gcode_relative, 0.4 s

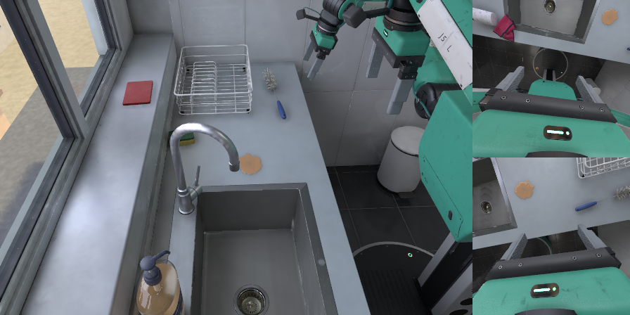R 440 -428 1122, 29 -1 -96, -4 -100 0, 107. L 420 61 1346, 0 0 -100, 0 -100 0, 110. Camera 702 608 1708, -1 -72 -69, -100 3 -2

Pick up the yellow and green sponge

T1 G91 G1 X-0.8 Y-18.6 Z-55.2 A-0.1 B-8.7 C-0.7 S107.0
T2 G91 G1 X0.1 Y0.6 Z-0.1
